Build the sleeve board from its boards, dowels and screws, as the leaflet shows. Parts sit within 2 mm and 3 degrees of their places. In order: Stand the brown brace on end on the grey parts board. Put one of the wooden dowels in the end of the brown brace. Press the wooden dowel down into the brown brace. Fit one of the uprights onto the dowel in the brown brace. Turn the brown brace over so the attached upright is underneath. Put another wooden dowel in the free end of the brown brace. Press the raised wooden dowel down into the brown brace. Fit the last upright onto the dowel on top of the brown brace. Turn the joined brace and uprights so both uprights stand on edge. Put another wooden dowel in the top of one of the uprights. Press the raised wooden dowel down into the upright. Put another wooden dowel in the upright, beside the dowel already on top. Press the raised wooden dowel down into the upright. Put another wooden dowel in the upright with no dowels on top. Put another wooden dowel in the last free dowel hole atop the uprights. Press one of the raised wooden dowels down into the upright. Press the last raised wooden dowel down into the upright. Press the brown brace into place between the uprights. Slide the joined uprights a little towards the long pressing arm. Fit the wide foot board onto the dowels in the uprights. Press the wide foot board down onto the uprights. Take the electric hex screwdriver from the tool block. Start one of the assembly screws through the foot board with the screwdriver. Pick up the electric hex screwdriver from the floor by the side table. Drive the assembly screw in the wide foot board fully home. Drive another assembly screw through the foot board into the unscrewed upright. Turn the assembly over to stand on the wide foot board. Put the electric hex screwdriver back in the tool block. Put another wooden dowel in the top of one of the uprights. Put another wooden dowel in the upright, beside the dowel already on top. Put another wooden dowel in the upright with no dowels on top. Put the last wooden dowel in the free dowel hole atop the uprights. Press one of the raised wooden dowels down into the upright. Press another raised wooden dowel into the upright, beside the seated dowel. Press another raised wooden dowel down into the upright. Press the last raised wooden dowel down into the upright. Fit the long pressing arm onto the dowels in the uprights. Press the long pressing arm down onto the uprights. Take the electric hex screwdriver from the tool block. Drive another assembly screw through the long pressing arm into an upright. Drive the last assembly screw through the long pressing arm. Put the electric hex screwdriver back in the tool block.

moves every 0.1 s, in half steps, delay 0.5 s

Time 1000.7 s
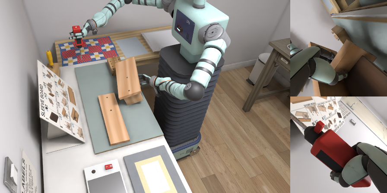C545 R398671539403514479521494402015t511528601i517568609m502543601e474651633 L491730508405521479522502402011t515467604i519444605m505444605e569684436

Le550548545
Le540540541
Le531532537
Le525526534
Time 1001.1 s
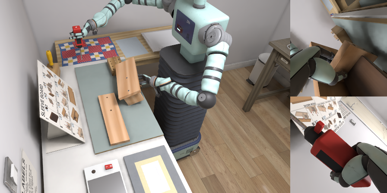C545 R399671539403514479521494402015t511528601i517568609m502543601e474651633 L491730508405522479522502402011t514467604i519444605m505444605e586698442

Le521522532
Le517520529
hold
Le505508513
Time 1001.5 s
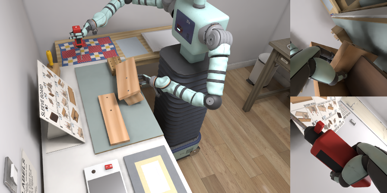C545 R398671539403514479521494402015t511528601i517568609m502543601e474651632 L491730508405522479522503402011t514467604i519444605m505443605e595707450

hold
hold
hold
L504494500501498502500
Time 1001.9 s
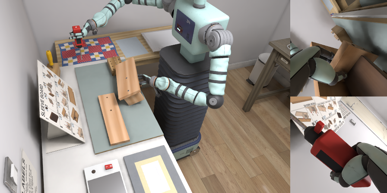C545 R399671539403514479521494402015t511528601i517568609m502543601e474651632 L491730508405521479522503402011t514467604i519444605m505443605e599710456

L505492497502498503500m499517491
L507488496507500508500
L509484495512500509500
L510484494515498510500
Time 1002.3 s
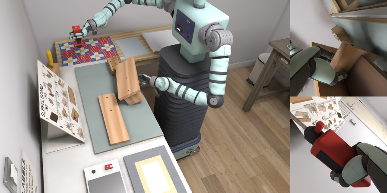C545 R398671539403514479521494402015t511528601i517568609m502543601e474651632 L491730508405521479522503402011t514467604i519444605m505443605e599711457

L509484492516498511500
L508482493517498513500
L509480492520498514500
L511480487522498515500
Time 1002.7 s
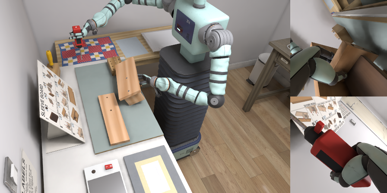C545 R398671539403514479521494402015t511528601i517568609m502543601e474651632 L492729507404519480522507403011t513467604i519444605m504444605e602711458

L512480481524496516500
L514482480524496516500
L516482479525496515500t506460471i498531484m500518491
L515484478524496514500
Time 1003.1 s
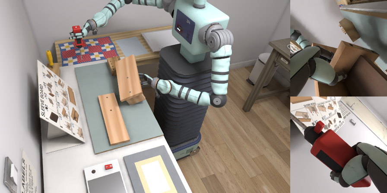C545 R399671539403514479521494402015t511528601i517568609m502543601e474651632 L493726506403514481522522405011t513467604i519444605m504444605e606713461

L511484475524496514500
L512484472528496512500
L512482470529496511500
L514484469530498508500
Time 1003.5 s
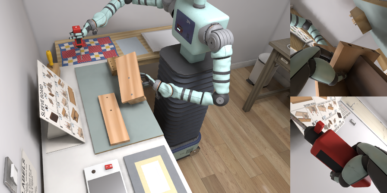C545 R399671539403514479521494402015t511528601i517568609m502543601e474651632 L495722501402507480521543412011t513468604i518445605m504444605e610714465

L515486470530500508500
L513486471530498508500
L513488471530498508500
Rt507537479i500478497m502493496 L513490474530500508500
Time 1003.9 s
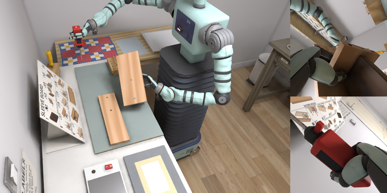C545 R399671539403514479521494402015t511528601i517568609m502543601e474651632 L497720496402503479519560422011t512468604i518445605m503444605e613715467

L512492477530500508500
L510492478530498508500t502459470i499532483m502514493
L509494483530498508500
L507498489530498508500m501511494
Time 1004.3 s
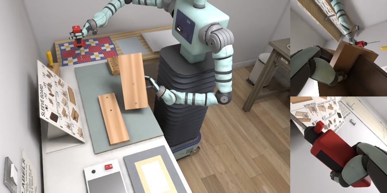C545 R399671539403514479521494402015t511528601i517568609m502543601e474651632 L499717489402503478516578439011t514468604i517444605m502445605e615715469

L505502493528498509500
L503502494530500508500
L503502494530500508500t498459470
L502498496527498507500
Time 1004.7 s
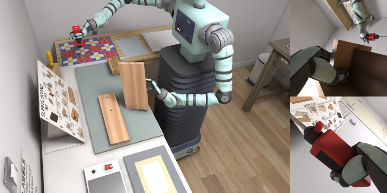C545 R399671539403514479521494402016t511528601i518569609m502543601e474651632 L502716483402504479512592462010t520468604i517444605m504448603e616716471

L500492500526500505500
L498490501522500506500
L500488500517500506500
L503488501514500504500i498530484
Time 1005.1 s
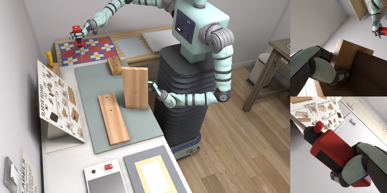C545 R399671539403514479521494402016t511528601i518569609m502543601e474651632 L502716482402503479507598482010t517468604i518444605m503447603e614718476

L504488502508500502500
L505490501504500502500
L504494500
Li498528484m501517492
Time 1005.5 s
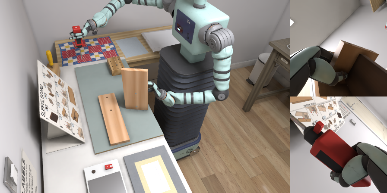C545 R398671539403514479521494402016t511528601i518569609m502543601e474651632 L502716481402503479502600501011t513469604i518446605m503446604e613719480

hold
Lt511459471i498527485
hold
hold
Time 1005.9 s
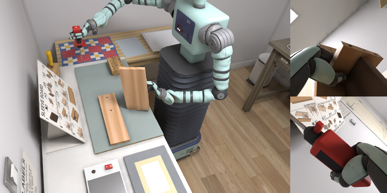C545 R399671539403514479521494402016t511528601i518569609m502543601e474651632 L502715481402503479502600507011t509469603i519447605m503444604e614719481

hold
Lt514458471m502518491
hold
hold
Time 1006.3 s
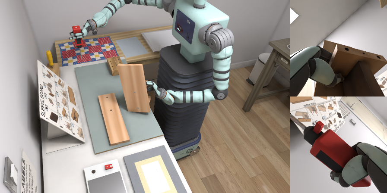C545 R398671539403514479521494402016t511528601i518569609m502543601e474651632 L502715481402503479501600507011t506469603i518448604m502443605e614719481

hold
hold
L503494501e492494470
Rt508537479i499477497m502493498 Lt514458470e482484434
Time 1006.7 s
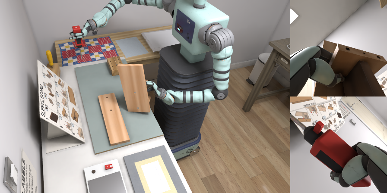C545 R399671539403514479521494402016t511528601i518569609m502543601e474651632 L502715481402503479501600507011t507469603i518448604m503443605e614719481

L503494501499500503500e471476419
Le463472417
Ri498477497m501491495 Le455468420
Le448464424
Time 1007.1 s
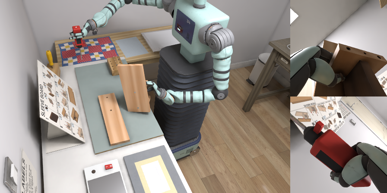C545 R399671539403514479521494402016t511528601i518569609m502543601e474651632 L502715481402503479501600507011t507469603i518448604m503444605e613719478

Lt513457469e441460430
L500492500e446464448
L499490498500500500500
L498488497504500500500
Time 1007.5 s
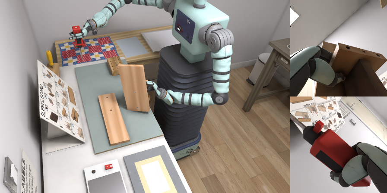C545 R399671539403514479521494402016t512528601i519569609m504544603e474651632 L502715481402502479501600507011t509470604i518447604m503444604e606713461

L501486497507500500500
L499484498509498499500i499528484m501514493
L495484499511496498500e490500499
L492482502512494500500t505455467m500510495
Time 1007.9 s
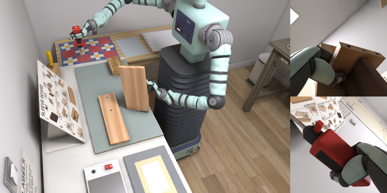C545 R398671539403514479521494402016t512528601i519569609m504543602e474651632 L502714481402503479501600507011t511470604i518447604m503445604e597706450

L489482509512492500500
L486482515513490499500
L484484524513488499500t500457468m501507497
Rt508537479i498477497m500491495 L482486529513488499500
